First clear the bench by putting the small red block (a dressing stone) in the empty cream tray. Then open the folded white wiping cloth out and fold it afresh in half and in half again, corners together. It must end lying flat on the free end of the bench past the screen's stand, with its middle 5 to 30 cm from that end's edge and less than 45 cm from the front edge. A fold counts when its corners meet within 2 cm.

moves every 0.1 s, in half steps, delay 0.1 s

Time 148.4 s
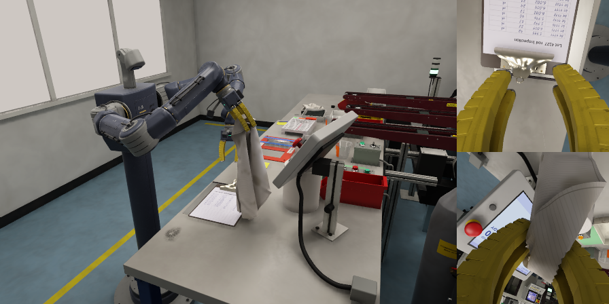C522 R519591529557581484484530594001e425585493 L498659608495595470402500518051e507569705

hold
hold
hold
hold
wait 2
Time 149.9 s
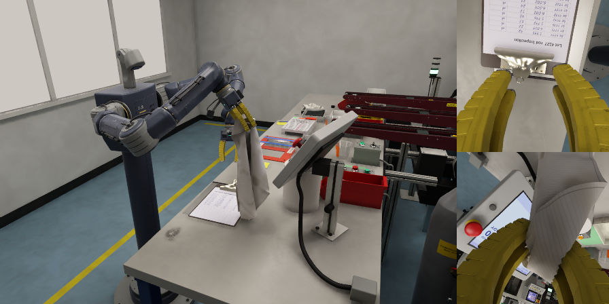C522 R519591529557581484484530594001e425585493 L498659608495595470402500518051e507569705

hold
hold
hold
hold
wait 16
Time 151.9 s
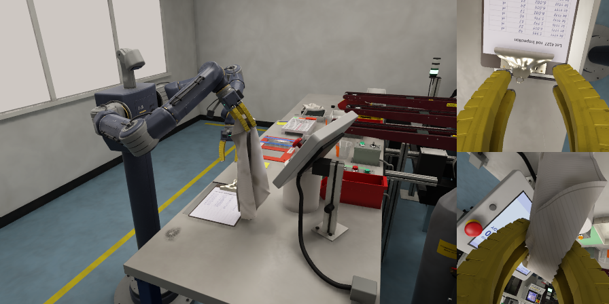C522 R519591529557581484484530594001e425585493 L498659608495595470402500518051e507569705

hold
hold
hold
hold
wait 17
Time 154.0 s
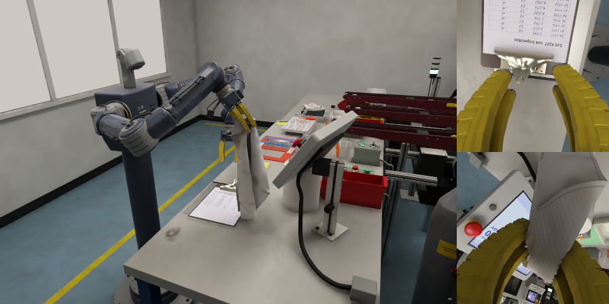C522 R519591529557581484484530594001e425585493 L498659608495595470402500518051e507569705

hold
hold
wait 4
L512510475497496501500
L520520450497494501500
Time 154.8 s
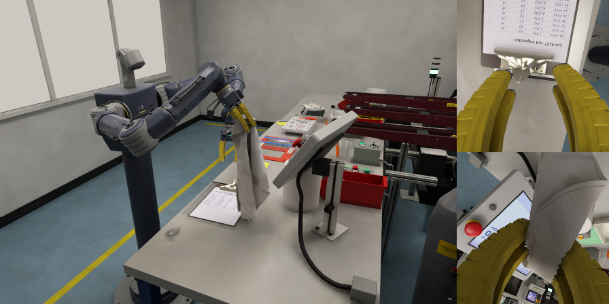C522 R519591529557581484484530594001e425585493 L499659607495595469402500518051e507569705

L525526439497492501500
L526522442496492500503
L526522442496492500500
L527522440496490498500
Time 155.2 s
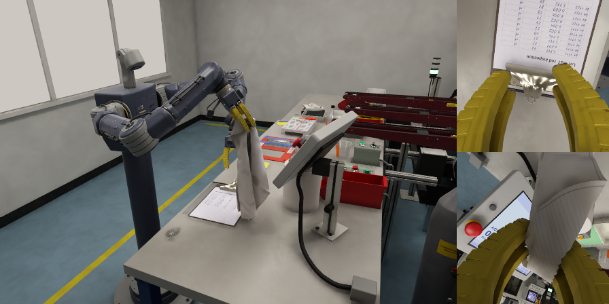C522 R519591530557581484484530594001e425585493 L504664595495594467401500512051e509575695

L525524441496490498500
L526522442494492499500
L526524442494492499500
L525522445496492498500
